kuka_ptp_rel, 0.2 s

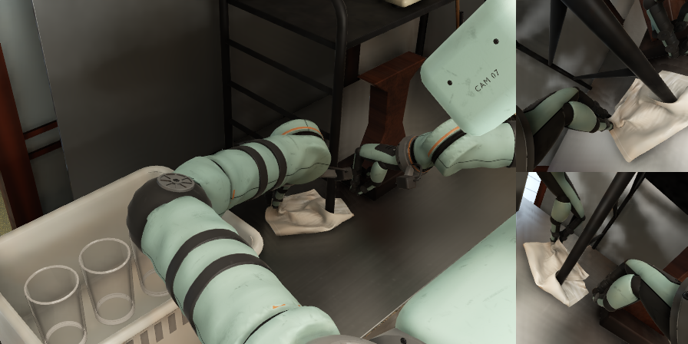R joints 19 71 -26 129 39 -63 89, 479 -275 890, 28 19 -94, 96 -7 27, 0, tips 11 33 103, 16 41 105, 5 36 58. L joints 97 13 -89 75 67 -68 90, 546 -146 896, 11 3 -99, -89 45 -9, 0, tips 12 -33 106, 18 -43 106, 4 -41 106. Torso joints 230. Camera -101 474 1604, 60 -54 -59, -67 -74 -1

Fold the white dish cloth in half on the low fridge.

L: PTP_REL {A1 0.78, A2 0.15, A3 0.42, A4 1.44, A5 0.81, A6 -1.55, A7 1.24}
